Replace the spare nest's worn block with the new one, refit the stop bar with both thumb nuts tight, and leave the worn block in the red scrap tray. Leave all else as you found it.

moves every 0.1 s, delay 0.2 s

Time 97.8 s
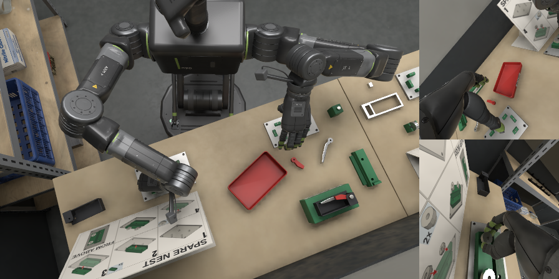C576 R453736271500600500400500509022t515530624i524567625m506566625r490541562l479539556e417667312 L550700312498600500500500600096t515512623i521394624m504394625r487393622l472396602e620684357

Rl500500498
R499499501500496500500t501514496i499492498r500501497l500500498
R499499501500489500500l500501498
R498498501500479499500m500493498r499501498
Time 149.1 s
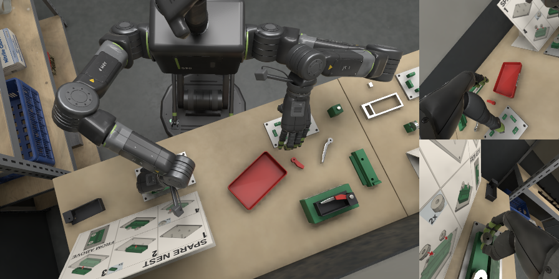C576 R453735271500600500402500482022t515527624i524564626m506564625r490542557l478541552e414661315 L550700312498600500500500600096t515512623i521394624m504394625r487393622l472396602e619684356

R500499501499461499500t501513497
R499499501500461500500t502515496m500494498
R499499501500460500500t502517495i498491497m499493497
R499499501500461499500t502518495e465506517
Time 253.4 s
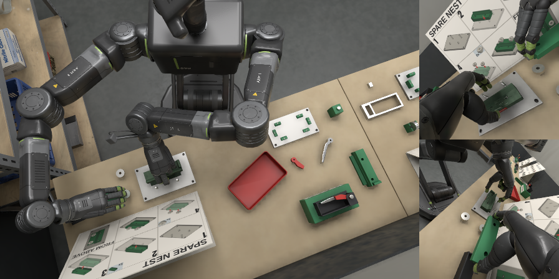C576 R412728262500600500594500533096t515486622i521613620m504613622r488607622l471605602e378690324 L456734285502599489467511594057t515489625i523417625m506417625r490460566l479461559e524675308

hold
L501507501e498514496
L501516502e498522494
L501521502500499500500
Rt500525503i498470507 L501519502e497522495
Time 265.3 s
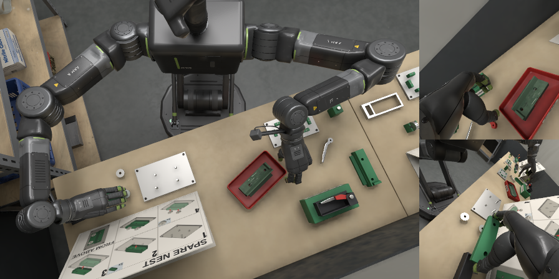C576 R412728262500600500594500533096t516486622i522613620m505612623r488607622l471605602e378689324 L558720285501599489470511595049t515485624i524422625m506421625r490460566l479461560e617678355

L529493511500518500500
L529494511500519499500
L530495510500519499500
L529494510500519500500
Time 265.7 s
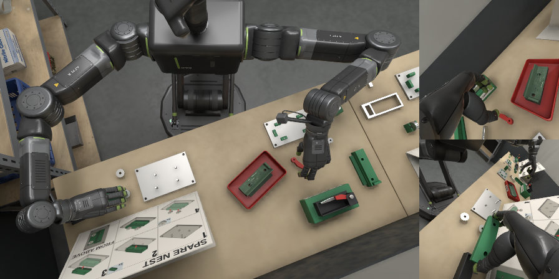C576 R412728262500600500594500533096t516486622i522613620m505612623r488607622l471605602e378689324 L569717289498599490496510599049t515485624i524422625m506421625r490460566l479461560e624692371

L529493511500519500500
L529493510500519500500
L530495509500518500500
L531498506500518500500
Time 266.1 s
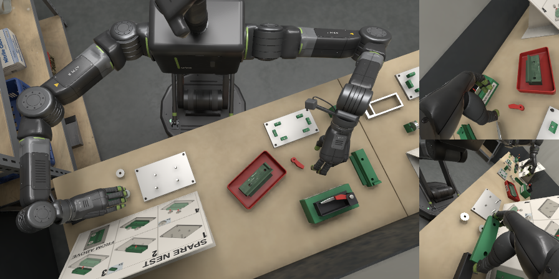C576 R412728262500600500594500533096t516486622i522613620m505612623r488607622l471605602e378689324 L582715293496599490522510597049t515485624i524422625m506421625r490460566l479461560e626703382

L533501504500519499500
L535503501500519499500e500503498
L536505500500519499500
Rt498526503 L536506498500519500500
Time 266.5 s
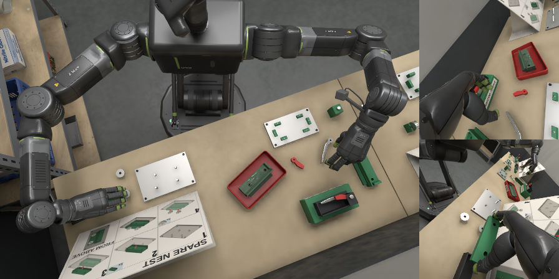C576 R412728262500600500594500533096t516486622i522613620m505612623r488607622l471605602e378689324 L594714295493599492547511588049t515485624i524422625m506421625r490460566l479461560e625706386

L535505497500519500500
L535506497500518499500
L537506496499519499500
L536507496500519499500
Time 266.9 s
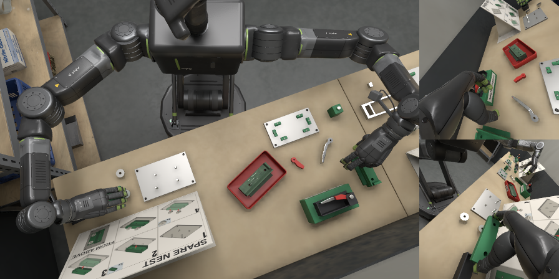C576 R412728262500600500594500533096t516486622i522613620m505612623r488607622l471605602e378689324 L609717295491599494568511573049t515485624i524422625m506421625r490460566l479461560e626704383

L537507497500519499500e496474471
L534509497500517499500
L532512496500516499500
L524519495500513499500
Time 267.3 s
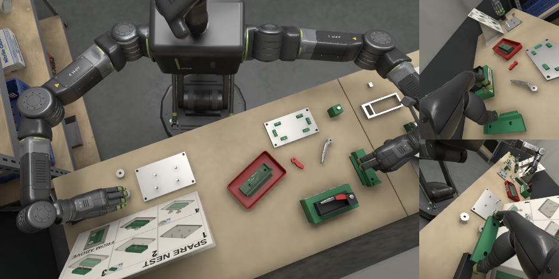C576 R412728262500600501594500533096t516486622i522613620m505612623r488607622l471605602e378689324 L624720293490599496585511552049t515485624i524422625m506421625r490460566l479461560e625696373

L514524494500509499500
L506524496500505499500
L502520498
L500512499499501500500
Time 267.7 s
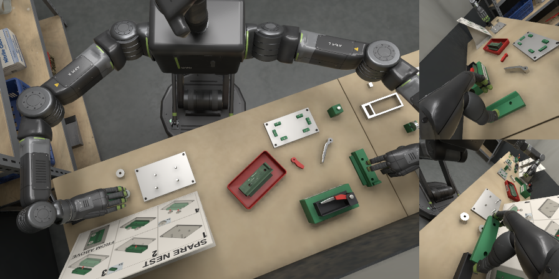C576 R412728262500600501594500533096t516486622i522613620m505612623r488607622l471605602e378688324 L635728291489599498593511535049t515485624i524422625m506421625r490460566l479461560e622691360

L499505500
hold
hold
hold
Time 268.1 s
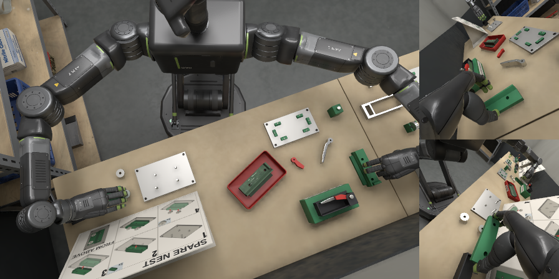C576 R412728262500600500594500533096t516486622i522613620m505612623r488607622l471605602e378688324 L635734290489599498594511533049t515485624i524422625m506421625r490460566l479461560e621692358

hold
hold
hold
L498498501
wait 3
L499502501t500503500i500496500m500496500
L499507501
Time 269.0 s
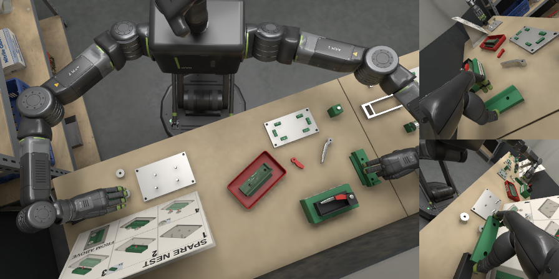C576 R412728262500600500594500533096t516486622i522613620m505612623r488607622l471605602e378688324 L635734290489599498594511533049t515485624i524422625m506421625r490460566l479461560e621692358

L499512501
L498514500
L498516500
L499516501
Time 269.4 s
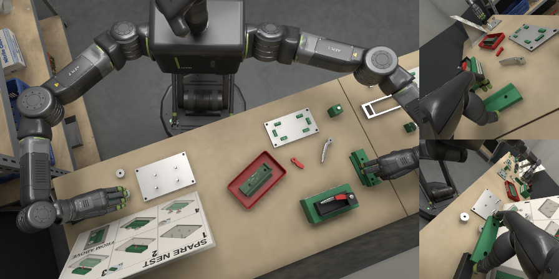C576 R412728262500600500594500533096t516486622i522613620m505612623r488607622l471605602e378688324 L635738290489599498594511533055t515488624i524418625m506418625r490460566l479461560e621693358

L500513501
L499509501
hold
L499500501
